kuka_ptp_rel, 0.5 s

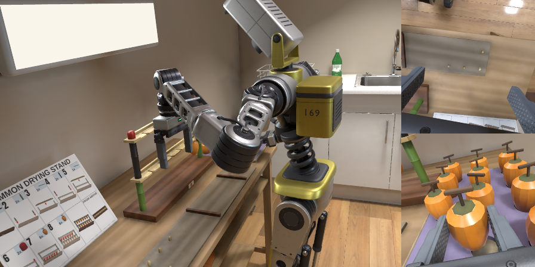R joints 50 78 -125 84 -96 -60 0, 376 -464 850, 94 23 -24, 24 -97 0, 49. L joints 106 107 -78 134 -74 113 -151, 220 400 1132, 0 0 -100, 0 100 0, 110. Torso joints 485. Base. Camera -331 1128 1489, 51 -80 -31, -85 -51 -9

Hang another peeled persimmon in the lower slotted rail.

R: PTP_REL {A1 -1.94, A2 -2.08, A3 5.15, A4 20.26, A5 15.17, A6 2.84, A7 -26.35}
R: GRIP(46.7)
L: PTP_REL {A1 0.01, A2 0.00, A3 0.03, A4 0.04, A5 0.03, A6 0.02, A7 0.05}
